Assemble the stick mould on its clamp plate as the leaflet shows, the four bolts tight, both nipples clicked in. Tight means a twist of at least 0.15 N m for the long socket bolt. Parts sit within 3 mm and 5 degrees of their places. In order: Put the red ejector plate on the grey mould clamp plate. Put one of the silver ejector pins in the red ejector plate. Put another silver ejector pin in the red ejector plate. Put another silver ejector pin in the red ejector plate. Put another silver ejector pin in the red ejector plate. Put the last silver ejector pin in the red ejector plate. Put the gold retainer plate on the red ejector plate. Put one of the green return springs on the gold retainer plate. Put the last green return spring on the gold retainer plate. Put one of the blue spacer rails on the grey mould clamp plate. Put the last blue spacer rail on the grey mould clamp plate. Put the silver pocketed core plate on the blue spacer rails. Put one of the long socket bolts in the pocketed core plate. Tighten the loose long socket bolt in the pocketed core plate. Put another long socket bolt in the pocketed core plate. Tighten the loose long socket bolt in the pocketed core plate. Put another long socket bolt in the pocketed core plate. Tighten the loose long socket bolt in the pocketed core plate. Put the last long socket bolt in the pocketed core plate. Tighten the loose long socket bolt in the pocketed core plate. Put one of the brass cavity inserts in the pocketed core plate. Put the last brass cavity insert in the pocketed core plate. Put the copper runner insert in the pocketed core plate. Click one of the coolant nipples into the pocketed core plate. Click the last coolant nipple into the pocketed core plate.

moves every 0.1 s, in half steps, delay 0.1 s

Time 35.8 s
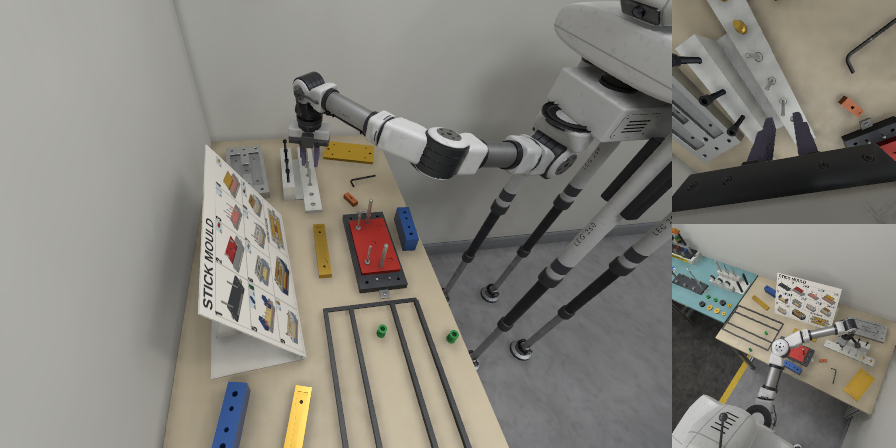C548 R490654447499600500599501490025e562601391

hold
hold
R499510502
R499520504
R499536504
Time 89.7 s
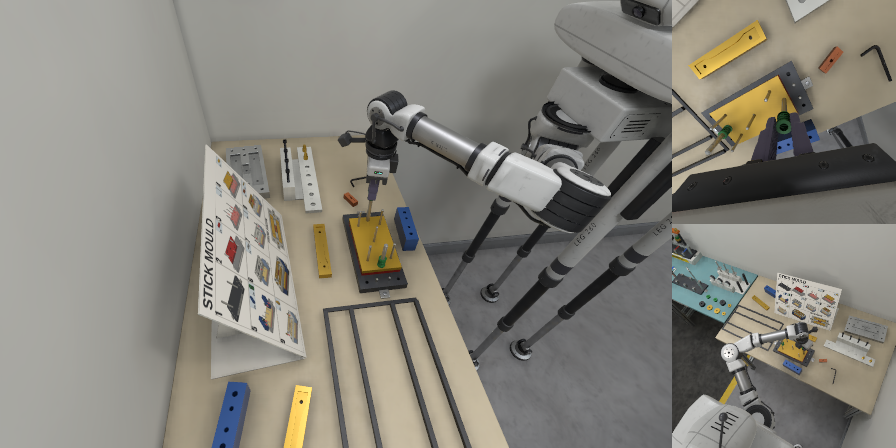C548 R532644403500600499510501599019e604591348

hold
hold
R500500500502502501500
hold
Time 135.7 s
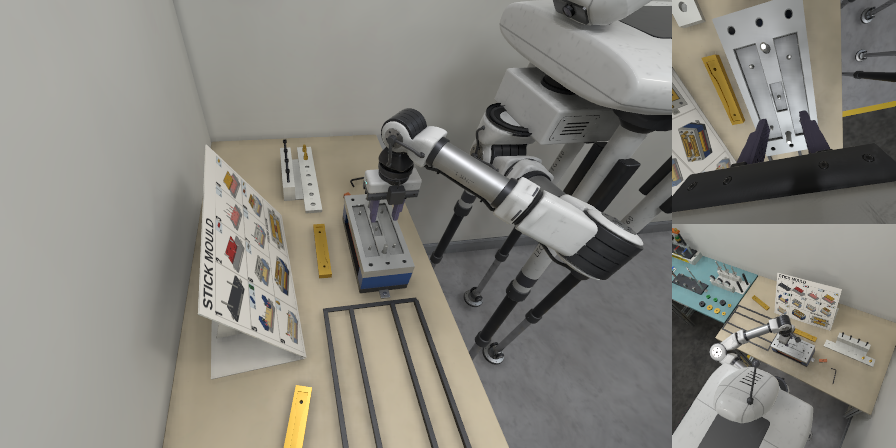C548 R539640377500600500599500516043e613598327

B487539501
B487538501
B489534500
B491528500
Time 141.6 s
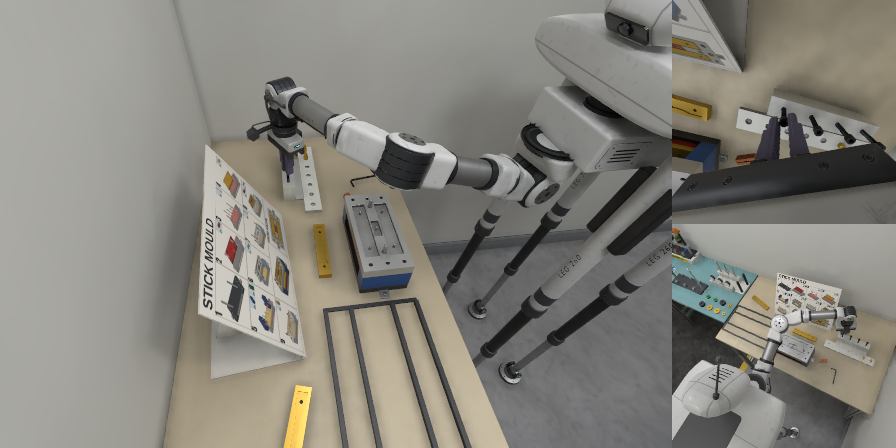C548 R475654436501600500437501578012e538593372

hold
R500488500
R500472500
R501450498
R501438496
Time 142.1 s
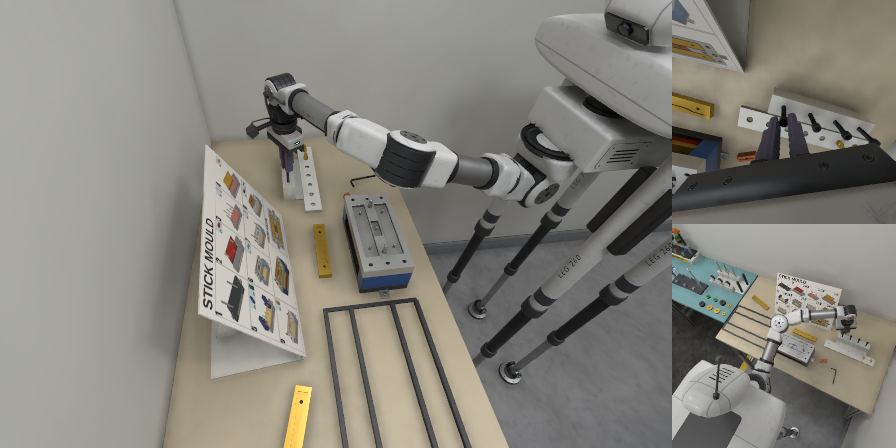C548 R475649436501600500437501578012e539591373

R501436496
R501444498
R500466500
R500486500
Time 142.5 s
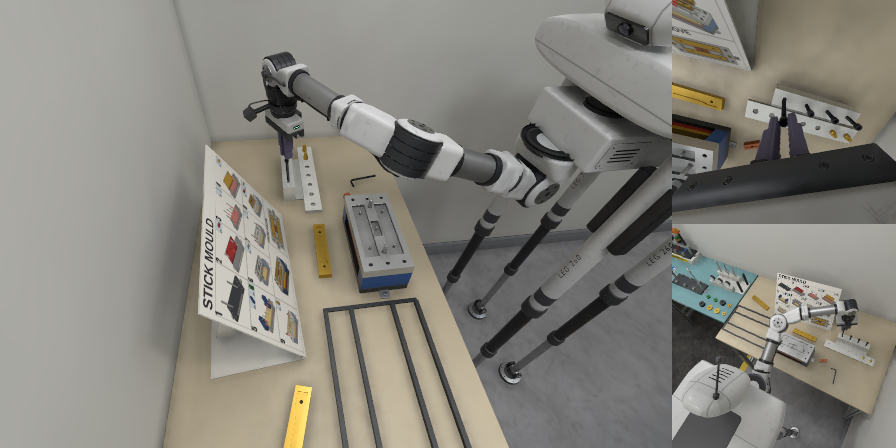C548 R475638436501600500437500578012e540586374

hold
hold
R510496494500496500500
R526490486500488500500
R549478472500478500500e521496444
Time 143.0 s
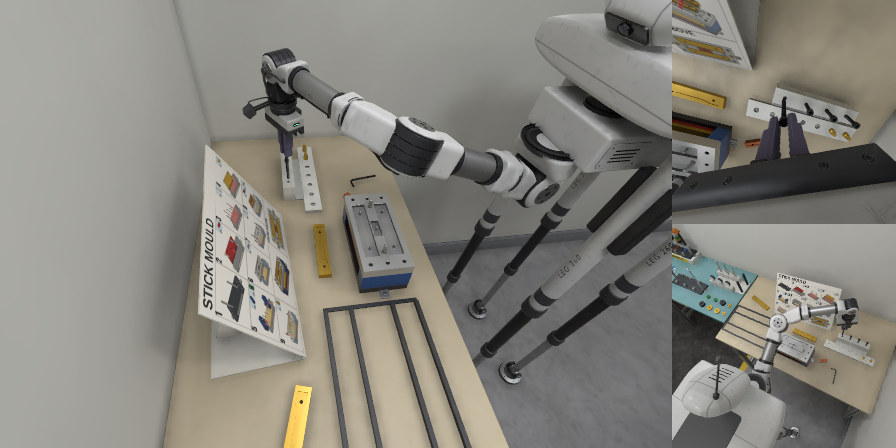C548 R476637435501600500436501576012e541585372

R569470460500468500500e530496425
R585466452501460498500e537500415
R592462450501456498500e547486417
R596462449501454498500e550490420
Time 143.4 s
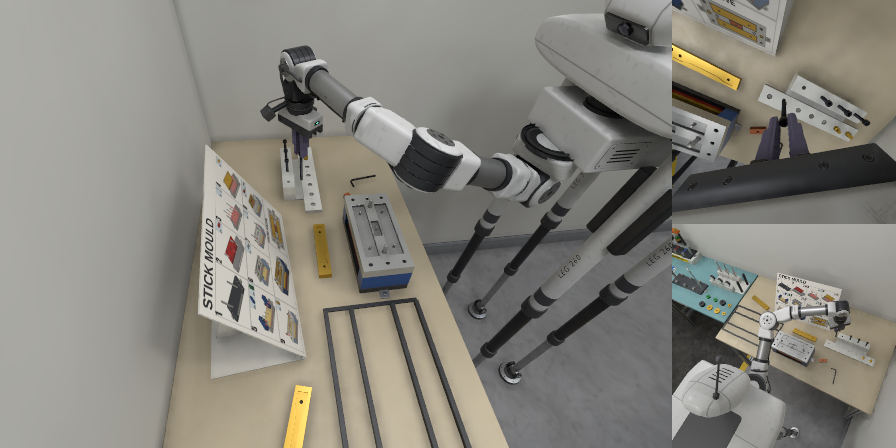C548 R490631427500600500420500560012e549584356

R594464449500454500500e551494425
R593466446501454498500e558492429
R587468445501456498500e567480435
R580478449499462498500
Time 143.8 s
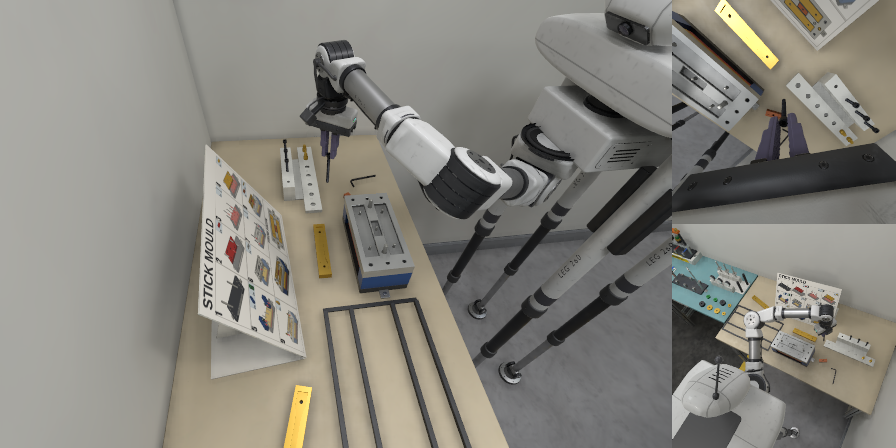C548 R509624417500600501405499532012e561581341

R569492458499468498500
R547512473499478498500
R527526484501486498500
R512528493501492498500
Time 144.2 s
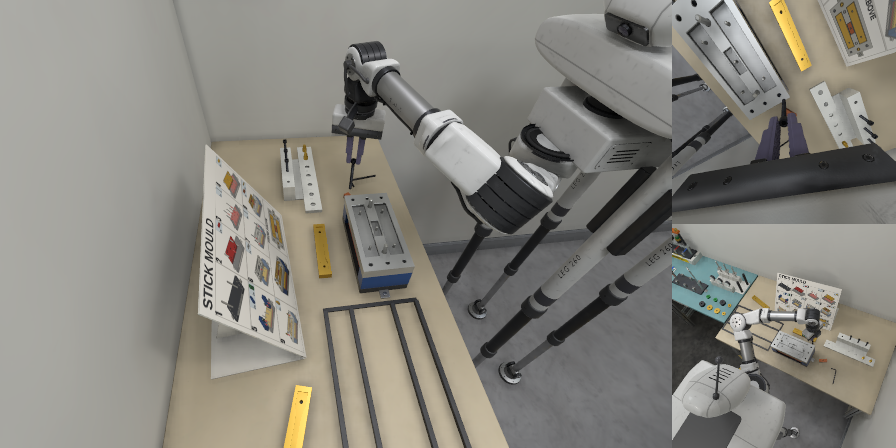C548 R521624410500600500401500513012e569579334

R505522495
R501512498500500500500
R500506500
hold
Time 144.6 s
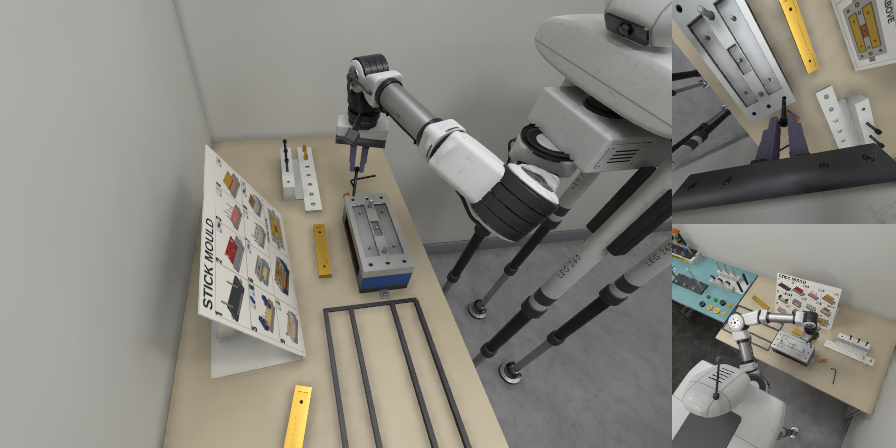C548 R522628409500600500401500511012e570580333

hold
hold
R498506499
R498512499
R498518501
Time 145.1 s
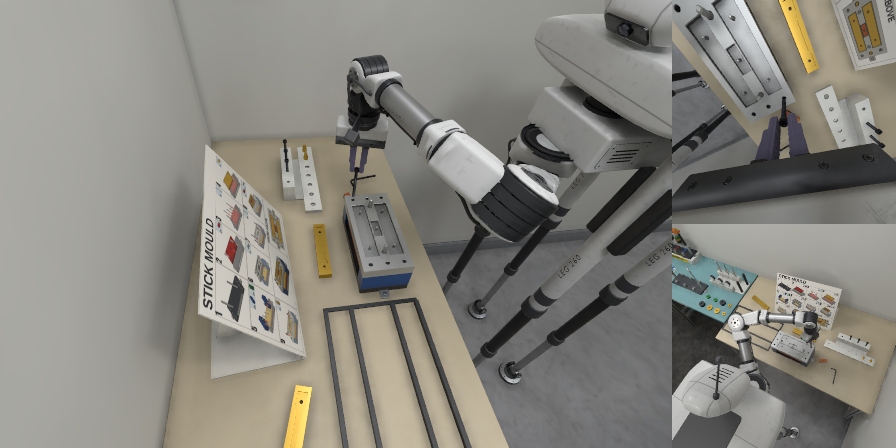C548 R522629409500600500401500511012e570580333

R499518502
R500516500
R500514500
hold
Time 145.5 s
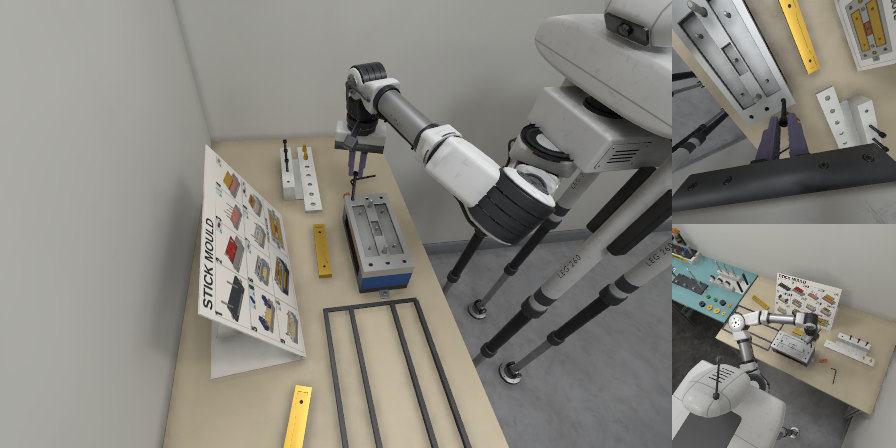C548 R522632409500600500401500511012e569582333

hold
R500500500
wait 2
R500512500
R500526500
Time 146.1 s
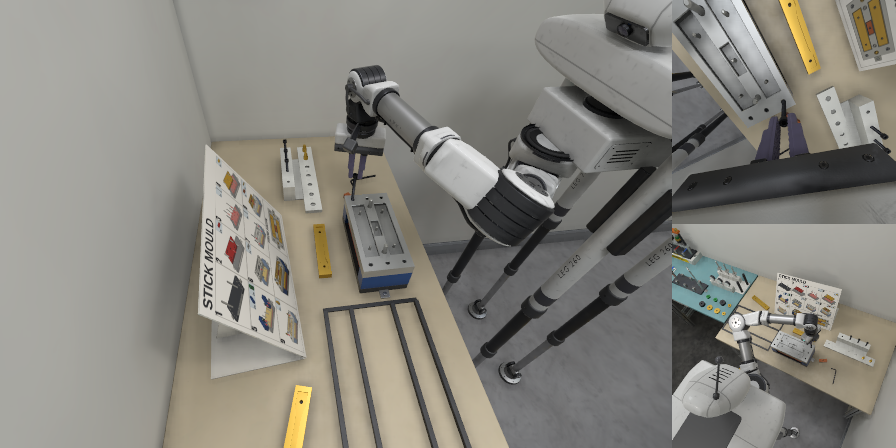C548 R522633409500600500401500511012e569582333

R501548498e492524492
R501566498e490532489
R502570499e490534491
R502562501
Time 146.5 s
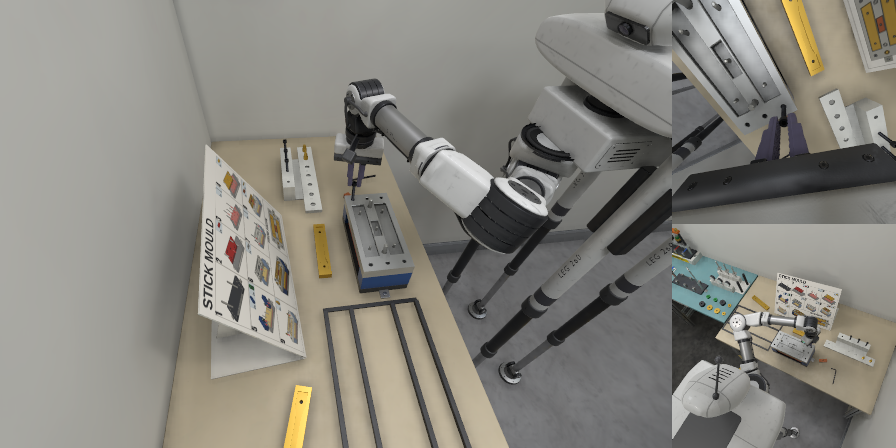C548 R522644409501600500401500511012e567587331

R499544502
R499528502500508500500
R500514500500548500500
R496504499499594502500
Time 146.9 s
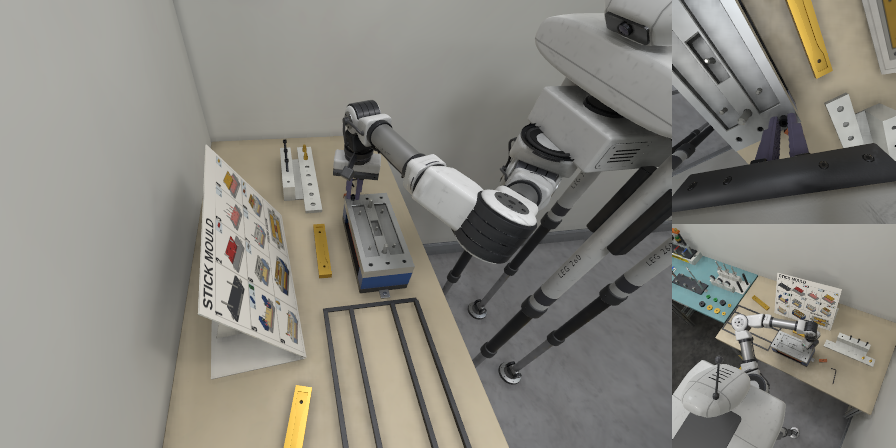C548 R522652409501600500401501515012e566591330

R496504501500622500500
R498504501499630502500
R496504501499630502500e489544495
R496504501500630500500
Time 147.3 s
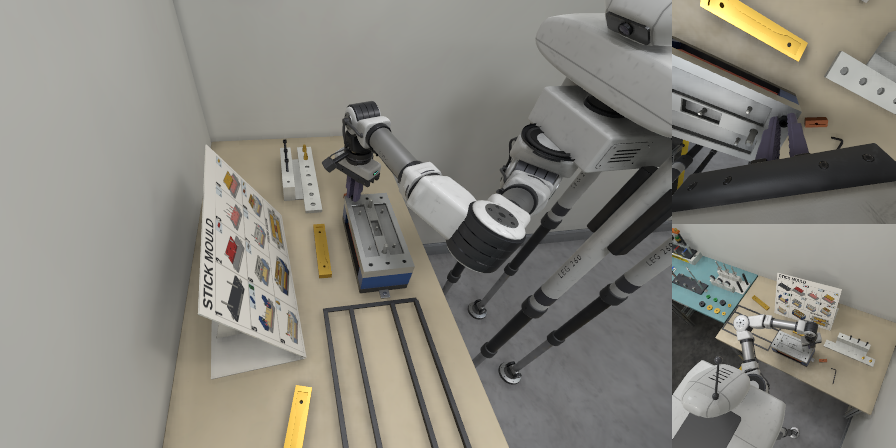C548 R522652409500600499443501582012e564598330

R496504501500630500500
R496504501502630501500
R496504501501630502500
R496504501501628502500
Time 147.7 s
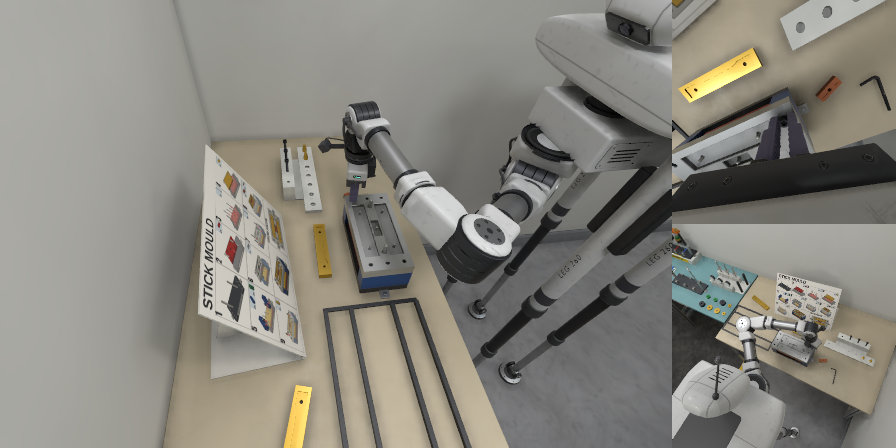C548 R521652409500600499528501596012e562605329

R495504503499630502500
R495504503500630500500e498502501
R496504501500630500500
R496504501502628501500
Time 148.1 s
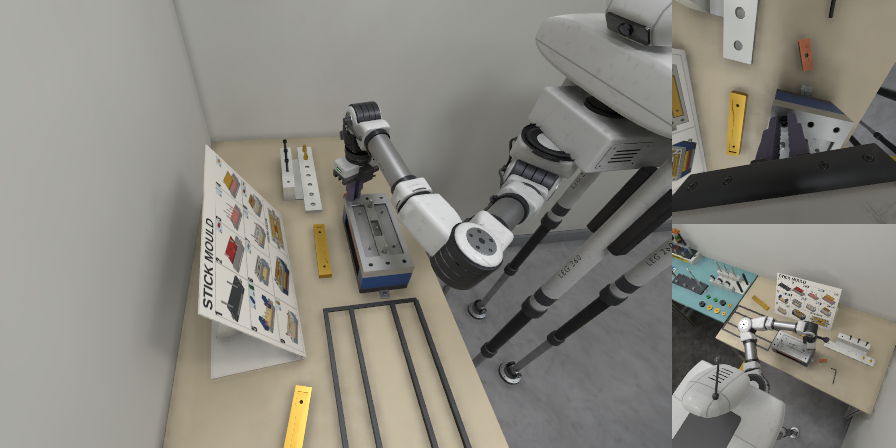C548 R521652410500600499592501539012e561607330

R496504501501630502500e500508500
R495504503501630502500e502492501
R495504503499630502500
R495504503499630502500
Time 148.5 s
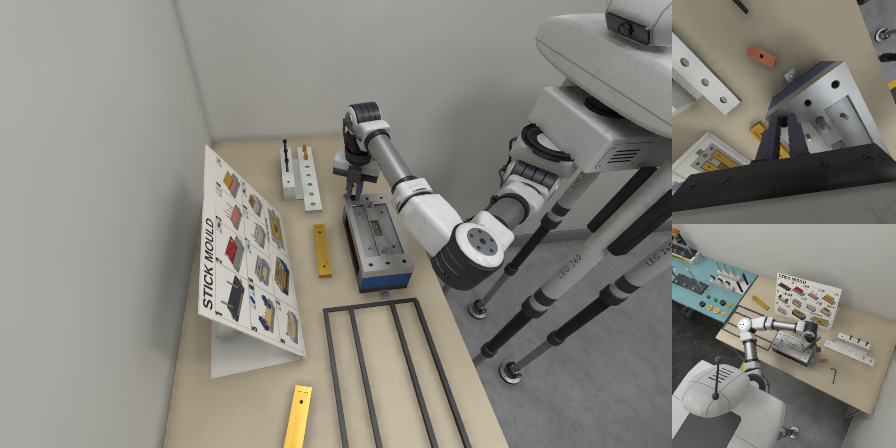C548 R522652410499600500588501453012e561607330

R496504501500630500500e502494499
R496504501502630501500
R496504501501630502500
R496504501501630502500e498514499
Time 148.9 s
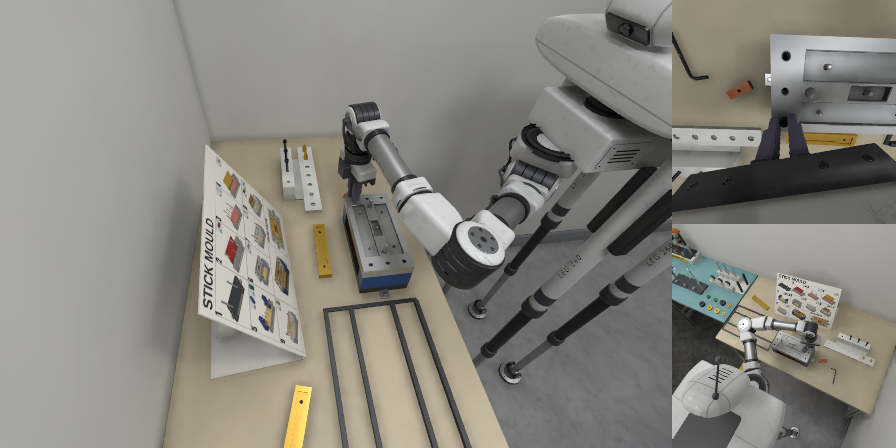C548 R522652410500600501520501402012e561609329

R496504501499630502500e502486501
R496504501499622502514
R496504501500586500509
R496504501500544500500
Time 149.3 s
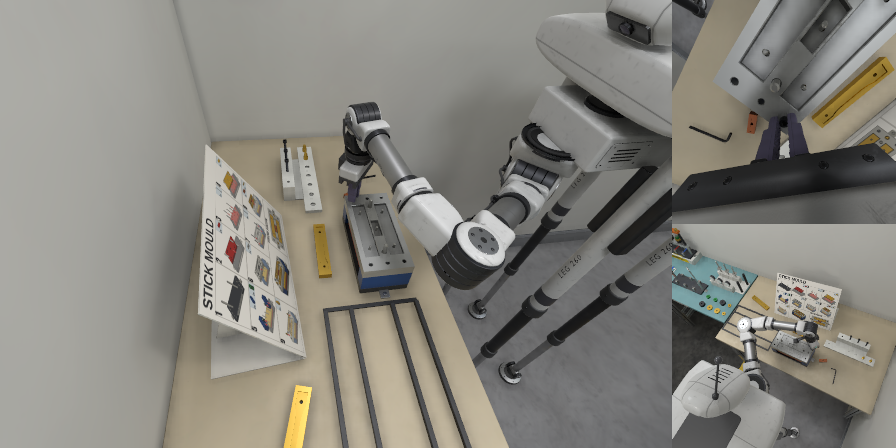C548 R522652409500600501439501421012e561608329

R496504501499516502500
hold
hold
R500498500
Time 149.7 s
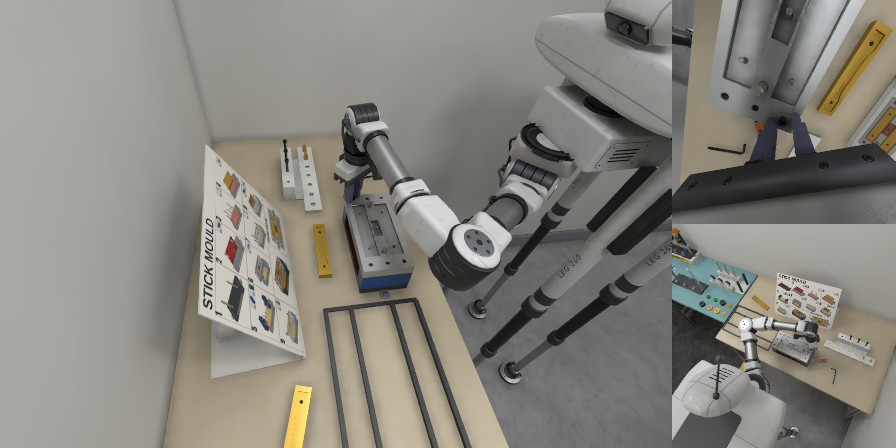C548 R522653410500600500430500428021e561609330

hold
hold
hold
R500500500500452500500
R500500500502404501500
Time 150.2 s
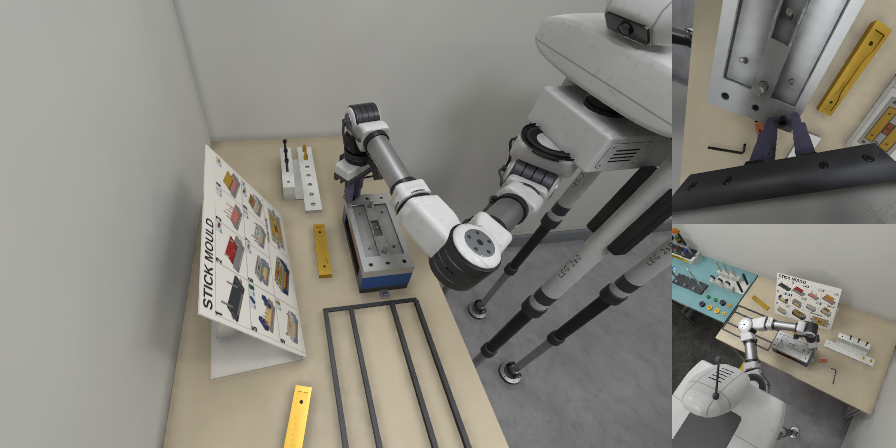C548 R522652410500600500438500422021e561608330

R500500500502376501500
R501498498501374498500
R500500500501374498500
R500500500500374500500
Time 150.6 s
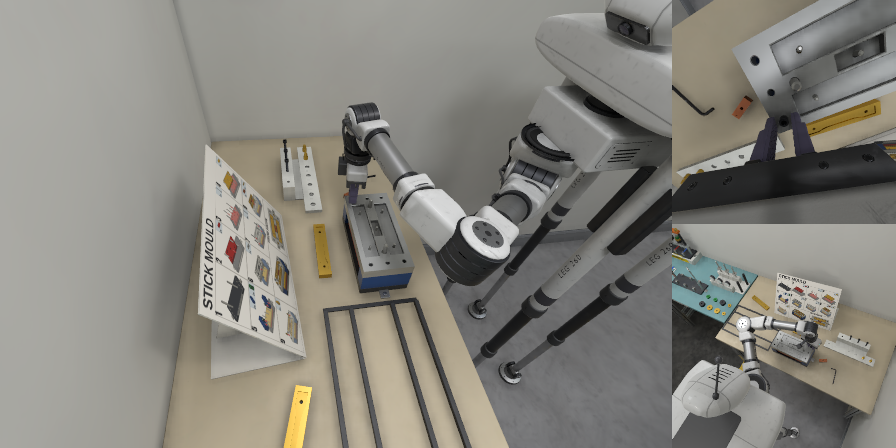C548 R521652410499600500519501402021e563602330

R500500500502376501500
R500500500502376501500e514458502
R500500500500374500500
R500500500501374498500
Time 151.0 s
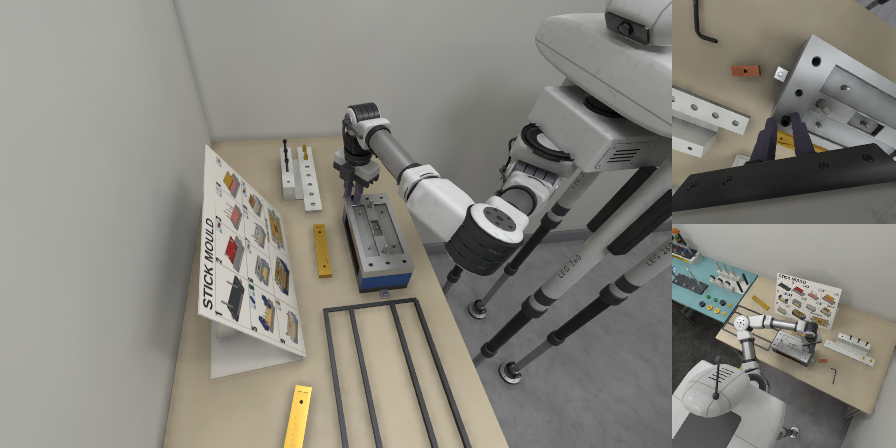C548 R521652410499600500587501450021e565594330

R500498500502374501500
R500498500502374501500e504492499
R502498501500376500500
R499500502502376499500e498506499
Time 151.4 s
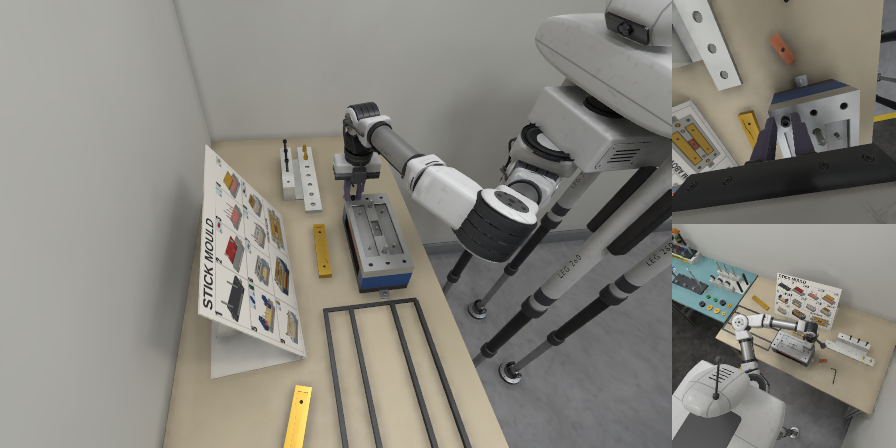C548 R521652410499600500594501534021e566590331

R500500500500374500500e501502498
R500500500500374500500
R500500500500374500500e498504499
R500498500500374500500
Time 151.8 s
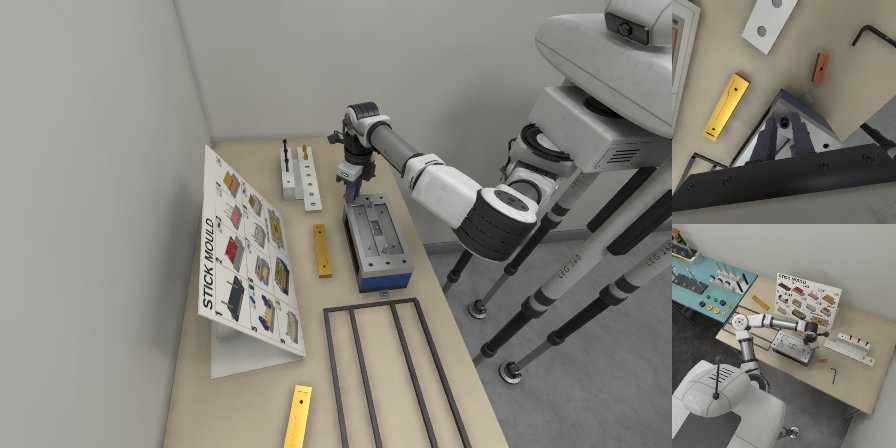C548 R521652409499600499535501594021e566589331

R500500500502376501500e499510498
R500500500500376500500e500500500
R502500501502374501500e499508498
R500498500500374500500e498502499
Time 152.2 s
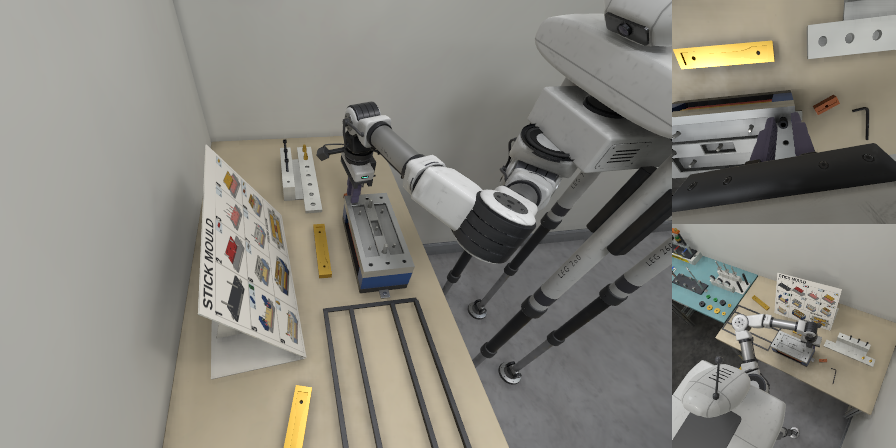C548 R521652409500600500451500587021e566590331

R500500500501374498500
R500500500501382498479e498504501
R500500500500416500500e497514497
R500500500500458500500
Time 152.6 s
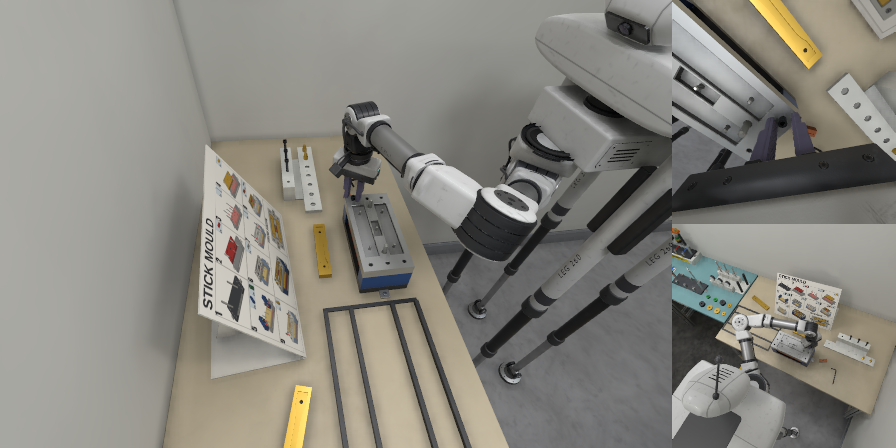C548 R522652409500600500404500529021e566591331

R500500500500486500500
hold
hold
hold
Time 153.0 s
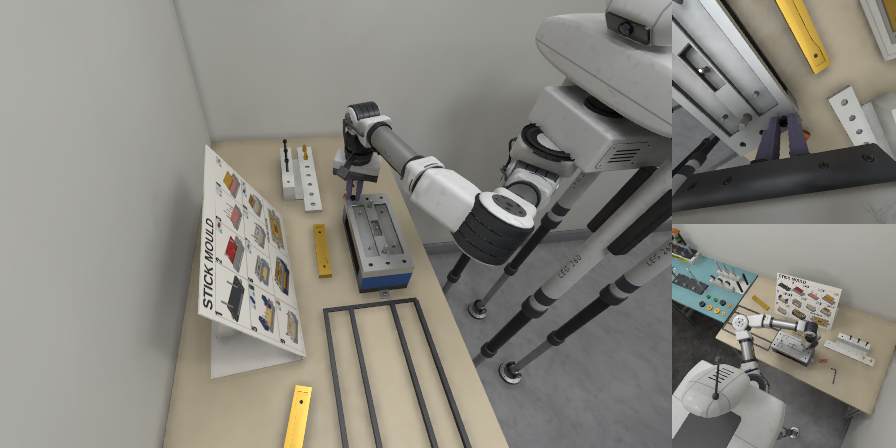C548 R522652409501600500403501523012e566591331

hold
R496500501499548502500
R496500501499596502500
R496500501501624502500
R496500501502628501500
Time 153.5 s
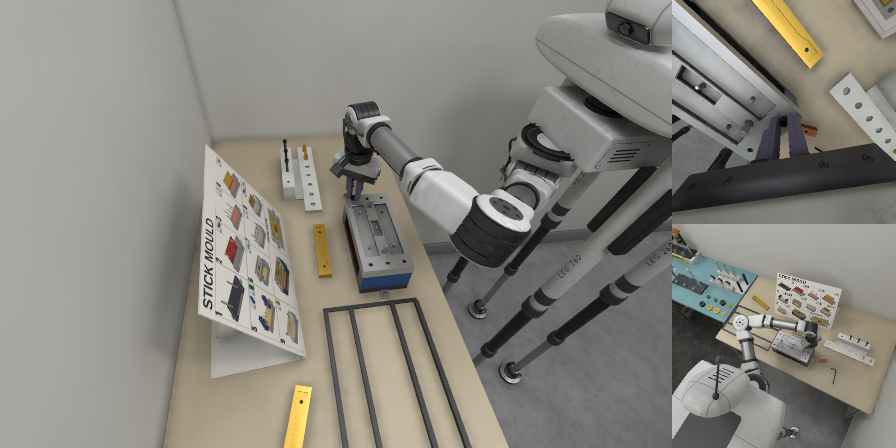C548 R522652409501600499419501559012e565595330

R496500501502628501500e488542497
R496500501501628502500
R496500501501628502500
R496500501501628502500
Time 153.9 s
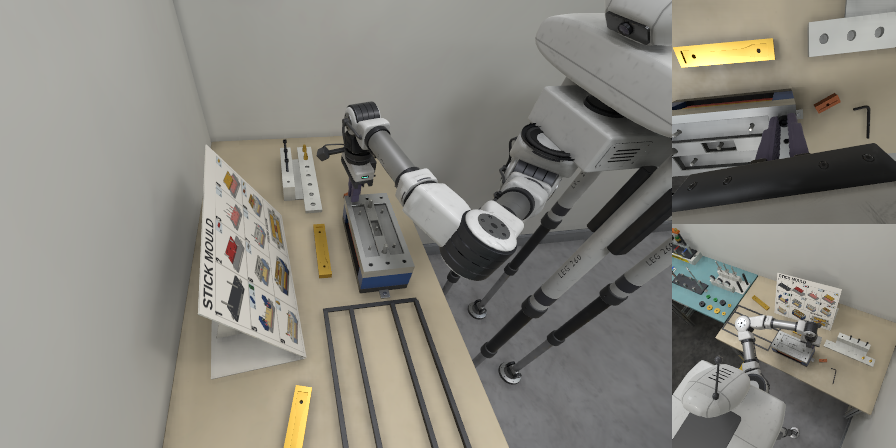C548 R521652409501600500493500600012e563602329

R495498503499628502500
R495498503499628502500e492532500
R495498503501628502500e496518501
R495500503502626501500e503498497
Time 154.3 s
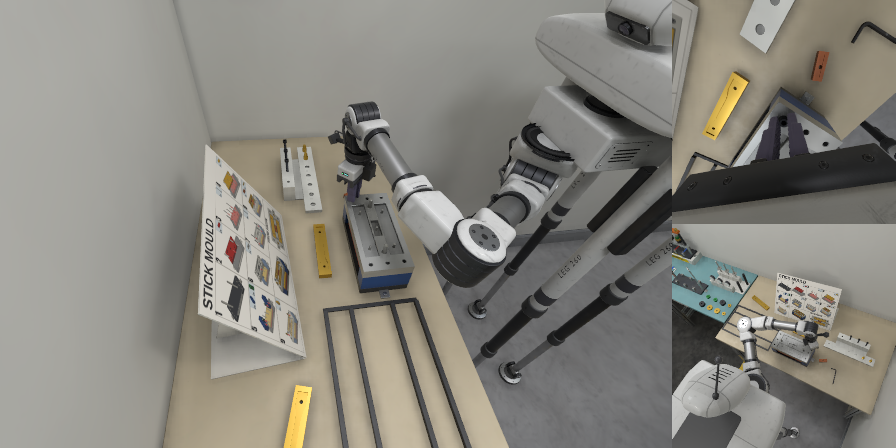C548 R521652409500600499572501570012e561607330

R495500503501626502500
R495500503501628502500
R495500503502628501500e499496502
R495500503502628501500
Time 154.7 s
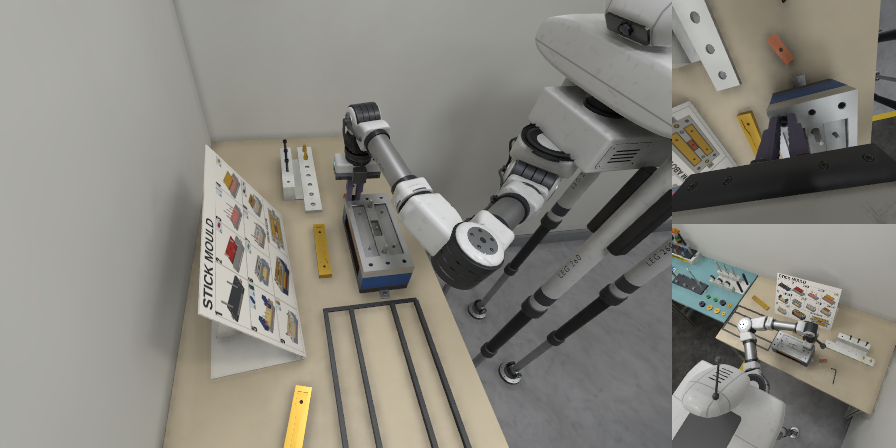C548 R521652410500600500600500491012e561607330

R495500503501628502500
R495500503501628502500e498508501
R495500503501628502500e505486497
R495500503501628502500
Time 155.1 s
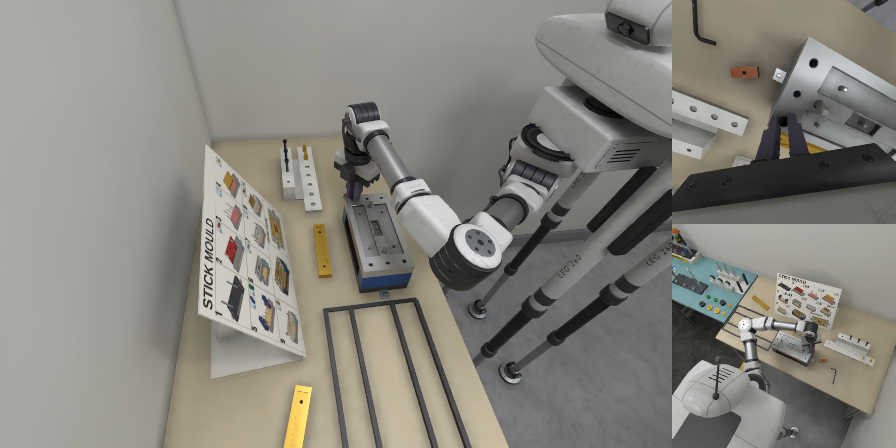C548 R522652410500600500557500418012e561607330

R495500503501628502500
R495500503499628502500e500496500
R495500503501626502500e502490501
R496500501501620502514
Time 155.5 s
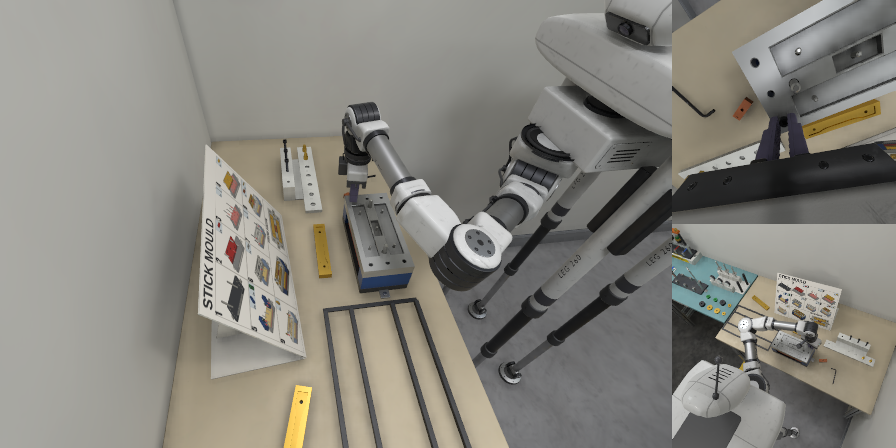C548 R522652410500600500475500403012e562606330

R496500501501586502509
R495500503499546502500
hold
R498500501
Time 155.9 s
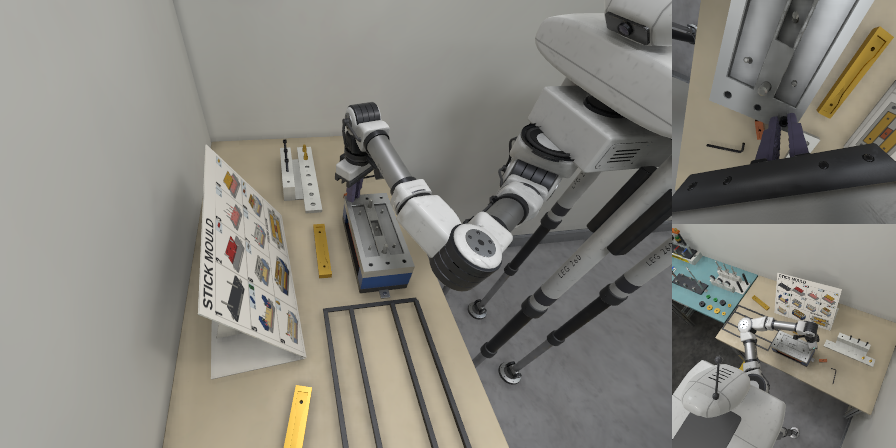C548 R522652410500600500431500427024e561608330

R500500500502502501500
hold
hold
hold
